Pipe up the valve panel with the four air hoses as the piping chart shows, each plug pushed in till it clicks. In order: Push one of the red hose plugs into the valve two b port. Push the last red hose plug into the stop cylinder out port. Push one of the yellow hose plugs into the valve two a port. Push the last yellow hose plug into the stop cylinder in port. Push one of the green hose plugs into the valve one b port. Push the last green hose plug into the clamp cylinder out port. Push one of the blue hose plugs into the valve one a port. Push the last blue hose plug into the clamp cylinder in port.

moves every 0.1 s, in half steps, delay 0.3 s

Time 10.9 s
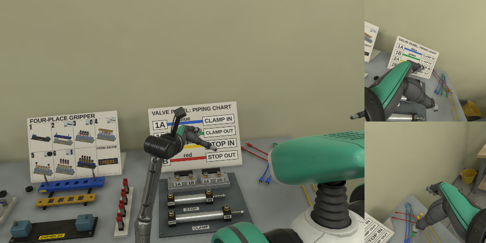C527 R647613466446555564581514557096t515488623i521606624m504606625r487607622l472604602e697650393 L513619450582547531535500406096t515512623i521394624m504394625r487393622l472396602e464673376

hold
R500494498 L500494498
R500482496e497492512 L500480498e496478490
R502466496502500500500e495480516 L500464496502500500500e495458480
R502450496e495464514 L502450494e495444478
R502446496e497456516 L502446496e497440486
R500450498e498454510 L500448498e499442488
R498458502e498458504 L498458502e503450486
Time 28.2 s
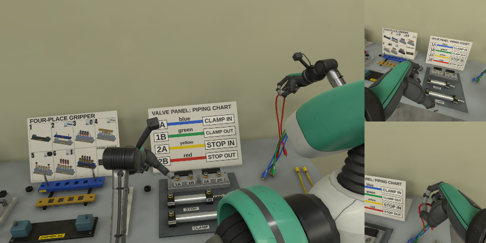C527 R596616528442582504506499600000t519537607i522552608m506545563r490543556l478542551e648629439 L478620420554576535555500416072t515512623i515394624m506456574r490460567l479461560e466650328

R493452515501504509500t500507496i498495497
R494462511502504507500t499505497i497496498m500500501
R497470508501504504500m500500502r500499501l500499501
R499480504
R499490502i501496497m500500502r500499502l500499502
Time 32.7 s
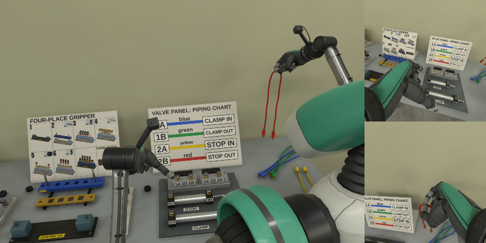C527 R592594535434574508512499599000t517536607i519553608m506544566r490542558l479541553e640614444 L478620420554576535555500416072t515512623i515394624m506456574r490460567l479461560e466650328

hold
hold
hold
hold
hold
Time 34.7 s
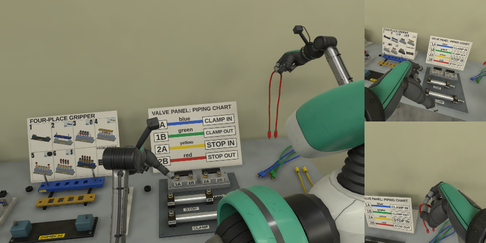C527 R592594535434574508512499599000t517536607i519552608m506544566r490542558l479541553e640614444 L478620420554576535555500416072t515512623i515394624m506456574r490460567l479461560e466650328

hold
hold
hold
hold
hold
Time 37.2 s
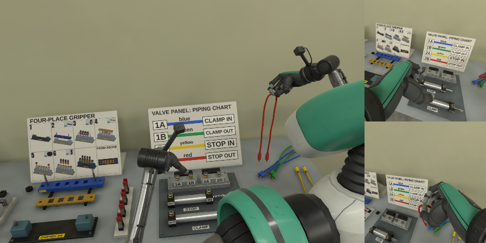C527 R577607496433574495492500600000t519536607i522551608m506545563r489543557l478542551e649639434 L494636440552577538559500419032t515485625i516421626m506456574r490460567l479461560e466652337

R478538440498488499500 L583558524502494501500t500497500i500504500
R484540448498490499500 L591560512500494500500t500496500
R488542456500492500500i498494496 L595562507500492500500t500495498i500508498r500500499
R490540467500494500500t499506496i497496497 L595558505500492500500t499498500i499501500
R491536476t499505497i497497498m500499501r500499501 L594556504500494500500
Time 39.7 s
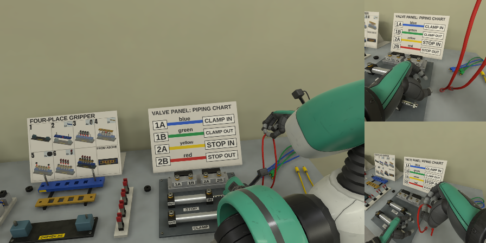C527 R567630470435574485477500597000t517536607i519552608m507544566r490542558l479541553e654656420 L550682457549574545553515417013t515473625i515434626m506456574r490460566l479461560e490671348

L523526512518526510500
L521526513516522510500
L523528514513516506500
L524528517508510503500
L522526516504506501500
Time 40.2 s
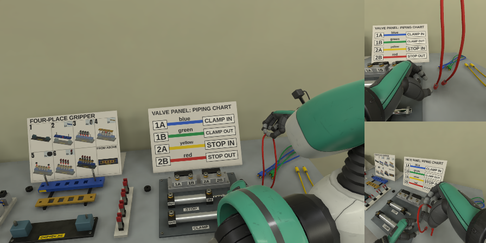C527 R567630470435574485477500597000t517536607i519552608m507544566r490542558l479541553e654656420 L556688460553572545528535411013t515473625i515434626m506456574r490460566l479461560e487669348

L520522515
L513516511
L506510506
hold
L500500500
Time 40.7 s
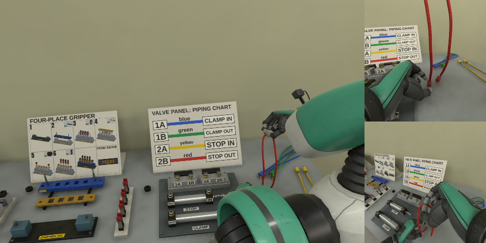C527 R567630470435574485477500597000t517536607i519552608m507544566r490542558l479541553e654656420 L562695464555571545518542411013t515473625i515434626m506456574r490460566l479461560e491671351

hold
hold
L502500501
L504500501t500496500i500504500
Lt500494500i500507500
Lt500494500
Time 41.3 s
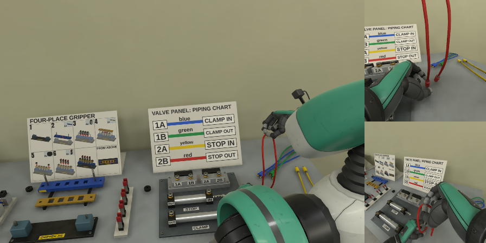C527 R567630470435574485477500597000t517536607i519552608m507544566r490542558l479541553e654656420 L563697465555571545518542411013t515473625i515434626m506456574r490460566l479461560e492671352

Lt500494500i501507500
Lt500494500i501506500
Lt500494498i501508498
Lt501488495i502514494m500500497r500500497l500500498
Lt501482493i503519492
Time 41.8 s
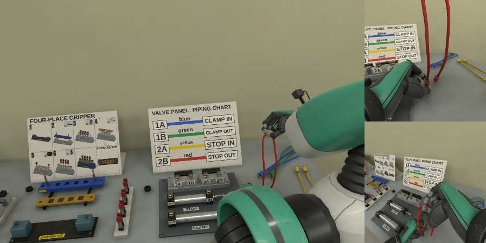C527 R567630470435574485477500597000t517536607i519552608m507544566r490542558l479541553e654656420 L564697465555571545519542411004t515467625i516440627m506456574r490460566l479461560e493671352

Lt502482493i503517493m500500497r500500497l501500497
Lt502481493m500500497r500500497
Lt503481494m500500497r500500497l501499497
Lt502487497i502512496m500500497r500500497
Lt501492498i501508498m500500497r500500497l500500498
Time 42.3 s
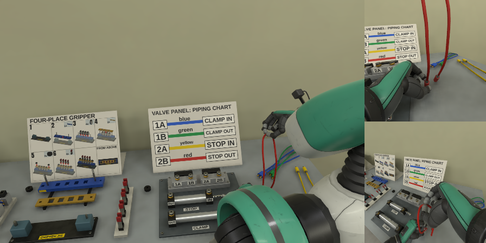C527 R567630470435574485477500597000t517536607i519552608m507544566r490542558l479541553e654656420 L563697465555571545519542411002t515466624i516443626m506456571r490460563l479461557e493671352

L500498500t501491498m500500497r500499497l500500498
L497492497t502491497m500500497l500500498
R499498502 L491484495m500500497l500499498
R497498503 L482470496498500499500
R493498502 L473458499494500500500r499499499l500499499e457472515
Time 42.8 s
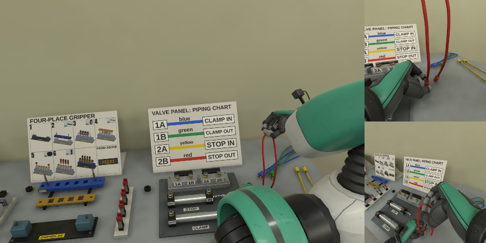C527 R567630470435574485477500597000t517536607i519552608m507544566r490542558l479541553e654656420 L563696465555571545519542411003t515467625i516442626m506456566r490459558l479460553e492671352

R492498504 L457454515488498498500e444456534
R492498506 L445454532482498496500t502490497i502510496r500498499
R492500506 L436454550480498495500t502488497i502511496m500499499
R492498506 L432456557478500497500t502486496i502513495
R492498504 L431458561476500496500t502484495i502514495
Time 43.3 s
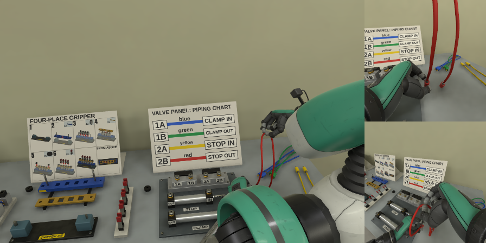C527 R566630471435574485477500597000t517536607i519552608m507544566r490542558l479541553e653656420 L556688466555573541520536409003t515467624i516442626m506456564r490458557l478459552e484666355

R495498502 L430456563474498495500t503482494i503515494l500499500
R496498501 L431458561474498495500t503481493i503517493m500500499
R497498501 L434460558476498496500
L447472552480498497500t503482494r499500499
L460482543484498499500
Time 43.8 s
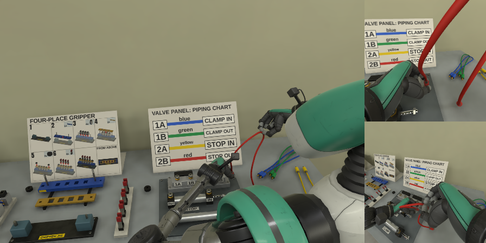C527 R564629472435574485477500597000t517536607i519552608m507544566r490542558l479541553e652655422 L537676483558578524522513403002t515466624i517443626m506455563r490457556l478458551e473645373

L479500531488500498500t503485495i503515495
L494512519t502486496i502513496
L502518507498498499500t502491498i501508498l500500499
L504514501
Li501509497m500500501l501500500
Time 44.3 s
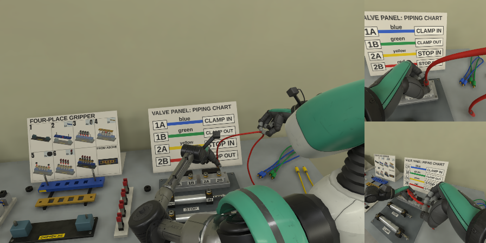C527 R564630472435574485477500597000t517536607i519552608m507544566r490542558l479541553e651655422 L528673492559579514523500403002t515466624i517443626m506455563r489457556l478458551e475638381

Lr500500501
hold
L500500500
hold
hold
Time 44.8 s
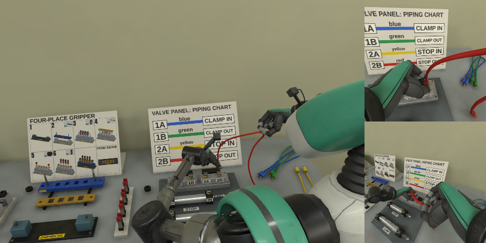C527 R564629472435574485477500597000t517536607i519552608m507544566r490542558l479541553e651655422 L528675493559579515524500403003t516466625i516442626m506455563r490457556l478458551e476639382

hold
hold
hold
hold
hold
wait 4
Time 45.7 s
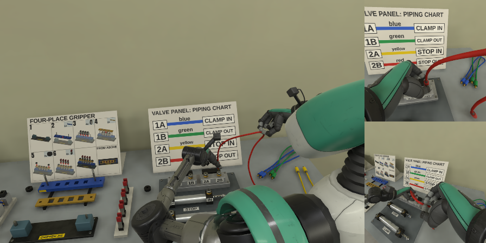C527 R564630472435574485477500597000t517536607i519552608m507544566r490542558l479541553e651655422 L528676493559579515524500403003t516466625i516442626m506455563r490457557l478458551e476639382

hold
hold
hold
hold
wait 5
Lt500491497
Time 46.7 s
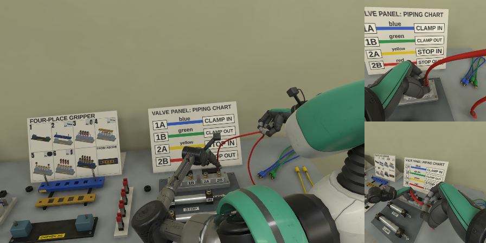C527 R564630472435574485477500597000t517536607i519552608m507544566r490542558l479541553e651655422 L528676493559579515524500403003t516466625i516442626m506455563r490457557l478458551e476639382

hold
hold
hold
hold
hold
L506502502500500506500
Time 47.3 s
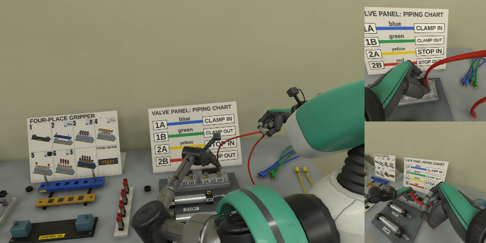C527 R564630472435574485477500597000t517536607i519552608m507544566r490542558l479541553e651655422 L528676493559579515524500403002t515466624i516442626m506455563r490457557l478458551e476639382

L509506503500500513500
L508508503501500511500
L502508501
L498510499e498496499
L498512499
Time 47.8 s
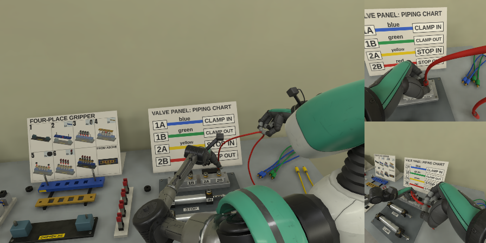C527 R564630472435574485477500597000t517536607i519552608m507544566r490542558l479541553e651655422 L529677494554583515524502403002t515466624i516442626m506455563r490457557l478458551e477639383

L500510500
L502510501
hold
hold
Lt501490497i502510496
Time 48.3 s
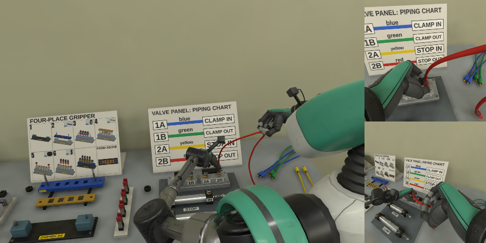C527 R564629472435574485477500597000t517536607i519552608m507544566r490542558l479541553e651655422 L529679494554583515524502403002t515466624i516442626m506455563r490457557l478458551e477639383

Lt501488497i502512496
Lt501485495i502515494r500500499
Lt501482494i503518493
L501504498t502480493i504520492m500500499
L499506497
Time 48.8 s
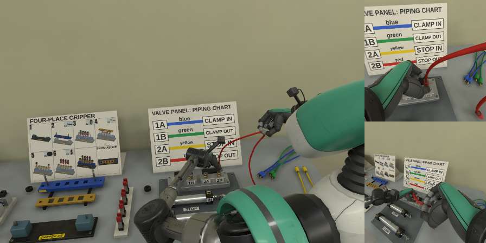C527 R564629472435574485477500597000t517536607i519552608m507544566r490542558l479541553e651655422 L529679494554583515524502403002t516466624i516443626m506455563r490457557l478458551e477639383

L499508497r500499500
L496508499t500485494
L494512498
L494512500
L494512500
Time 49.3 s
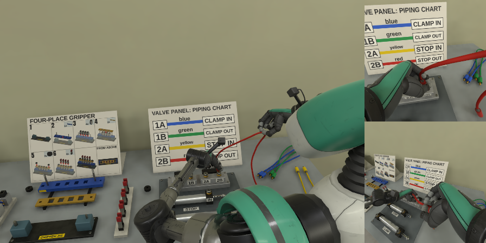C527 R564629472435574485477500597000t517536607i519552608m507544566r490542558l479541553e651655422 L530681493554583515524502403000t517460623i523451623m506455562r490457556l478458551e477640383

L496514501t497504501i493495502m500502512r500503510l501503509
L496514501i494497502
L493510502t498504501i495499501
Lt500496499i499505498m500499502r500500502l500500501
Lt501486496i501512495m500500497r500500497l500500498
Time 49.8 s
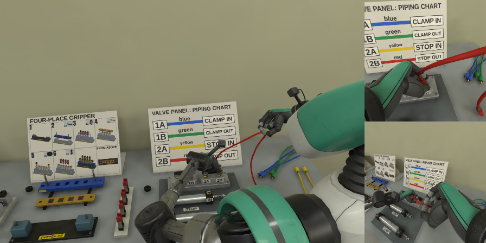C527 R564629472435574485477500597000t517536607i519552608m507544566r490542558l479541553e651655422 L530683493554583515524502403000t517461623i520448625m506457568r490459561l479460556e478640383

Lt502478492i503518491
Lm500500497r500500497l501500497
Lm500500497r500500497
Lm500500497l501499497
Lt500482493m500500497r500500497
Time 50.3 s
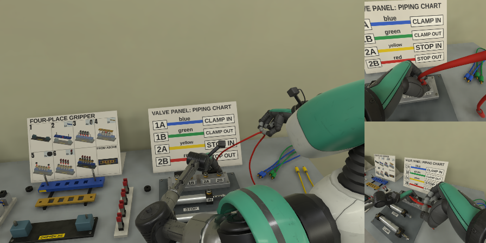C527 R564630472435574485477500597000t517536607i519552608m507544566r490542558l479541553e651655422 L530683493555582515524502403000t517461624i517448625m506456571r490460563l479461557e478641383

L492492497i503516493m500500497r500499497l500500498
L492470497t500484494m500500497l500500498
L488460498502500501500
L488470498505500498500t500490496i503513495m500500497r500499498l500499498
R499498497 L494492500505500498500t500488495i503514494
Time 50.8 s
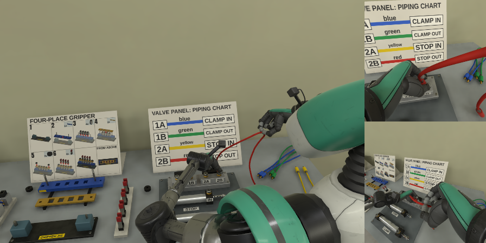C527 R564630473435574485477500597000t517536607i519552608m507544566r490542558l479541553e651655422 L530682493554583515524502403000t517457623i517448625m506456566r490459559l479460554e477640383

L499498502t499494498i501509497m500499498r500499498
L501502503t500492497i500511495r500499499l500499499
L500500500t500490496i500513494m500499499
Lt500489496r499499499
Li501512495
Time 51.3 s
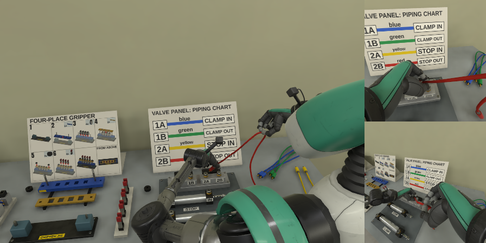C527 R564629472435574485477500597000t517536607i519552608m507544566r490542558l479541553e651655422 L528678493555582517524504403000t517458623i518448625m506455563r490458557l479459552e476639382

hold
hold
Lt500488496i502513495
Lt500489496i502512495
Lt500496498i501505497m500501503r500501502l500501501
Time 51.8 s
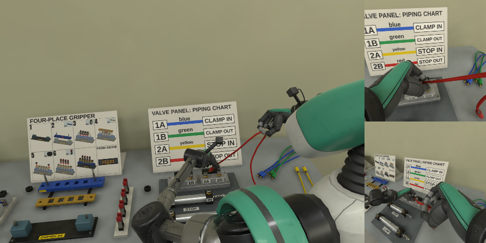C527 R564629472435574485477500597000t517536607i519552608m507544566r490542558l479541553e651655422 L528678493555582517524504403000t516458623i517448625m506455563r490457556l478458551e476639381

Lt500508500i499493500m500503506r500501504l501502505
Lt499515501i498485501m500501507r500502508l501503506
Li498485501l501501506
Lt500509501m500500502r500500504l500500504
Lm500500502r500500502
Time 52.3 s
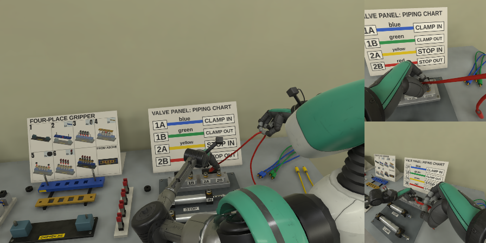C527 R564629472435574485477500597000t517536607i519552608m507544566r490542558l479541553e651655422 L528678493555582517524504403000t515465623i516442625m506457568r490459560l479461555e476639381

Li500499500m500500502r500500502
Lm500500502
L503500499m500500502
Lm500500502
Lm500500502
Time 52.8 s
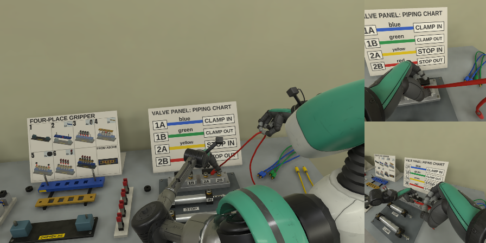C527 R564629472435574485477500597000t517536607i519552608m507544566r490542558l479541553e651655422 L528678493555582517524504403014t515474624i515432625m506456572r490459565l478461559e476639381

L501500498
hold
hold
L500500500
hold
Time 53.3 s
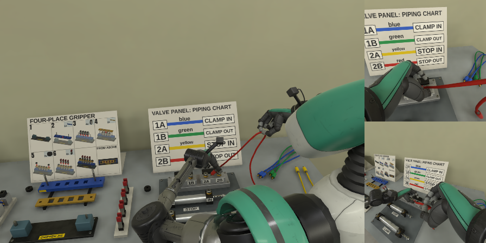C527 R564629472435574485477500597000t517536607i519552608m507544566r490542558l479541553e651655422 L528678493555582517524504403014t515474624i515432625m507457574r490459566l478461559e476640381

Lt500499500i500501500
L498498499t501494499i501505499m500500499r500500499
L494494498t500499500i500501500m499500500r500501500
L486490497
L480486495m500500501r500500501
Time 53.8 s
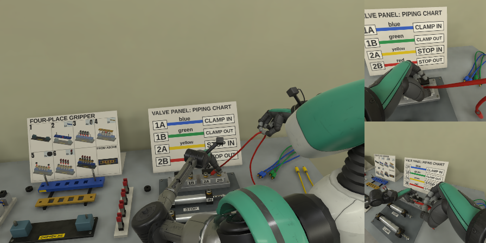C527 R564629472435574485477500597000t517536607i519552608m507544566r490542558l479541553e651655422 L528678493555582517524504403014t515473624i515433625m507457574r490459566l478461559e476640381

R496498501 L477482492
R493496502 L477480488500498500500
R487492506 L478482484
R480488510 L479484480500496500500
R470482515 L485486476501494498500
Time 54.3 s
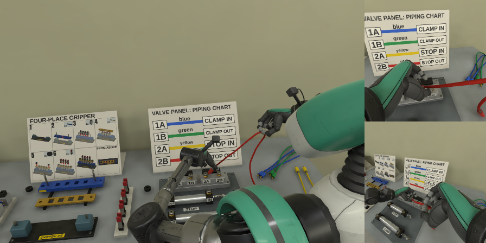C527 R563629473435574485477500597000t517536607i519552608m507544566r490542558l479541553e651655422 L524675491555582518524504403013t515473625i515433625m506457574r490460566l478461559e473638379

R463480517 L489488471499492497500
R455476521 L494490468499492497500
R448474522 L498492468501494498500
R450468523t501506497 L498492468501494498500
R456462519t501507497i501495497m500500499 L496492469498492499500
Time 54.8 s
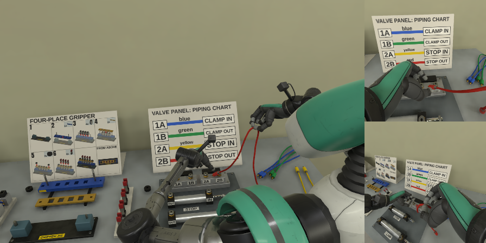C527 R556626476435574485477500597000t517536607i519552608m507544566r490542558l479541553e645652427 L520671486555581520529504404012t515473624i515433625m506457574r490460566l478461559e469638374

R466458514t501507496i501494496m500500498r500500499l500501499 L498492468498492499500
R478458509t501505497i501496498 L502494469501492498500
R490460503m500501500 L504498470501492498500
R501464496m500500501l500500501 L507496473499492497500
R515470493r500500501 L513498475499490497500e493500485
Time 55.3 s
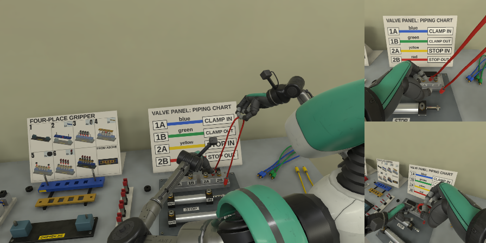C527 R545616481435574485477500597000t517536607i519552608m507544565r490542558l478541553e633644434 L519669478554581524536504407012t515473624i515433625m506457574r490460566l478461559e465638367

R526476486 L519500475501490498500
R536484481m500500501 L519504475501490498500
R541492478 L521504475501492498500
R543500479 L521504475499492497500
R545506479t501506497i501495497 L524504474499490497500
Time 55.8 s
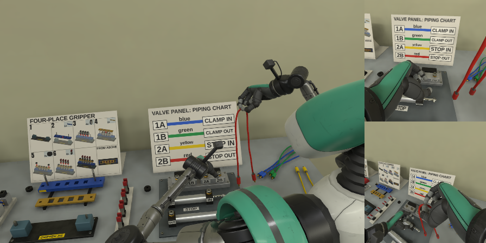C527 R548609479435574485477500597000t517536607i519552608m507544565r490542558l478541553e632640437 L522669471553579529544503410012t515473624i515433625m506457574r490460566l478461559e463639362

R542510481 L523504476501490498500
R540514482m500500499r500500499l501500499 L524506474500490500500
R534520482 L521506475498490499500
R529524484i500496498 L521506475499490497500
R522532486 L521504475501490498500
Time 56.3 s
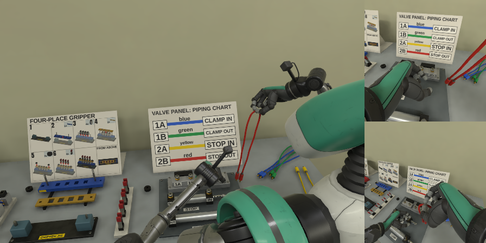C527 R559610474435574485477499597000t517536607i520552608m507544566r490542559l478541553e640644434 L527670465552578534552502415012t515473624i515433625m506457574r490460566l478461559e464642359

R516538491m500500501r500500501l500500501 L523504476501492498500
R509542492t501505497 L525506481501492498500
R506544496 L526510486499492497500
R503540499 L529510491499492497500e515514511
R502534501 L528510493500492500500
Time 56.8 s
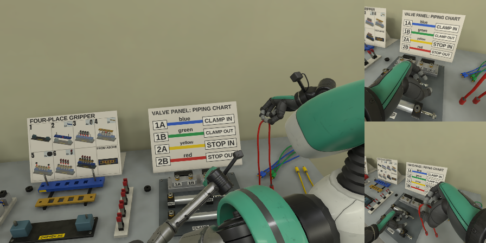C527 R565618471435574485477500597000t517536607i519552608m507544566r490542558l478541553e647650428 L533672458550578538559501420012t515473624i515433625m506457574r490460566l478461559e466646357

R502528501 L527508494500492500500
R502524501 L528510493500494500500
R500514500 L527510496501494498500
R498508499 L527510496501494498500
R498504499 L522508497
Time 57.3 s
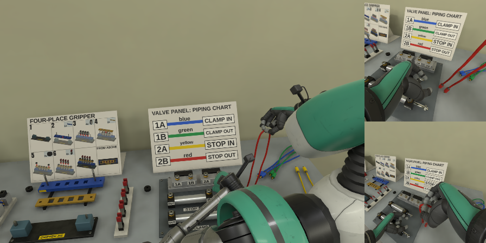C527 R566628470435574485477500597000t517536607i519552608m507544566r490542559l478541553e651656421 L541675456548577542565500424012t515473624i515433625m506457574r490460566l478461559e471652360

L515504499500496500500
L508502501
R500500500 L506502500
hold
hold
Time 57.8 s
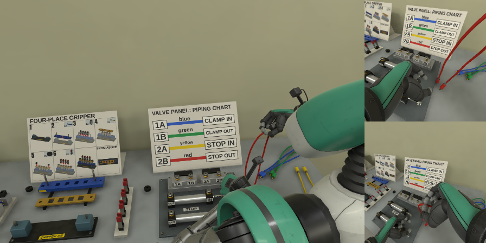C527 R565629470435574485477500597000t517536607i519552608m507544566r490542559l478541553e651656421 L545676456547577544568500427012t515473624i515433625m506457574r490460566l478461559e475655362

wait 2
L499500502500504500500
L500502506500508500500
L499506515500516500500
L497512520500524500500
L497516527498532499500
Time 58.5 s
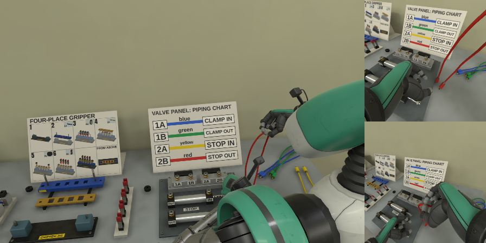C527 R566629470435574485477500597000t517536607i519552608m507544566r490542559l478541553e651656421 L546677456548577543567500426012t515473624i515433625m506457574r490460566l478461559e475655362

L499516529498536499500e478470509
L498516531500538500500e480466514
L495516532500538500500
L497516533500538500500
L498516531498538499500
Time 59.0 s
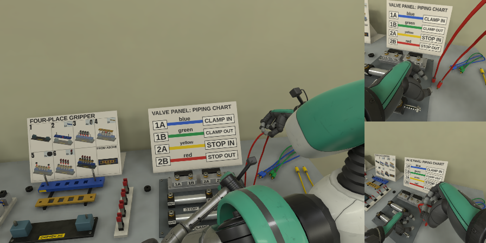C527 R565629470435574485477500597000t517536607i519552608m507544566r490542559l478541553e651656421 L546680462557577529546499411012t515473624i515433625m506457574r490460566l478461559e471649364

L500516530499538497500
L500514532501538498500
L499514534500538500500
L497514533500536500500
L501516528500532500500
